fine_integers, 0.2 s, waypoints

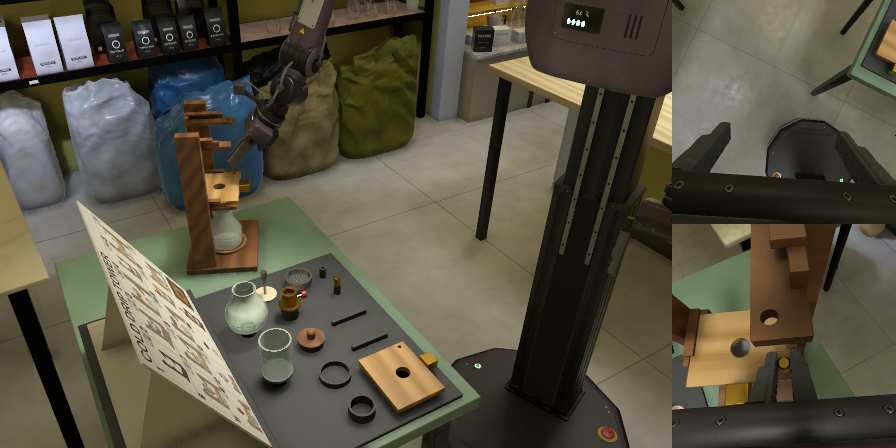R 324 -690 207, 45 -46 -76, -71 -70 0, 12. L 254 198 255, 34 -1 -94, 0 -100 1, 110. Base. Camera 1144 289 866, -64 -53 -56, -63 77 0
32360,-69022,20661,25140,-10510,9193,1242,25438,19806,25522,30872,-39,5437,11000,0,0,0

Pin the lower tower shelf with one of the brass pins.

32330,-68978,20394,25169,-10526,9153,29,25458,19795,25516,30863,-37,5447,11000,-9,7,-1
